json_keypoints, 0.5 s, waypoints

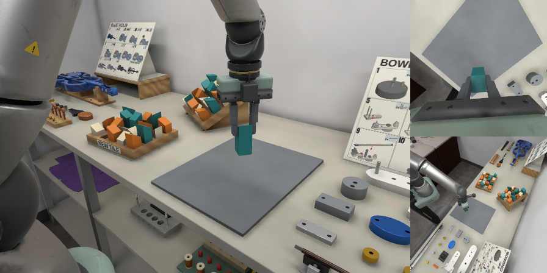R 267 -429 154, 0 0 -100, -22 -97 0, 31. Base. Camera -256 -128 406, 85 -34 -41, -38 -92 -4
{"arm": {"points": [266.5, -429.0, 273.7, 272.3, -404.7, 153.7, 261.0, -454.2, 153.8]}, "base": [0.0, 0.0, 0.000]}

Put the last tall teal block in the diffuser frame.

{"arm": {"points": [421.8, -322.9, 295.2, 420.8, -302.5, 175.2, 423.5, -343.4, 175.2]}}
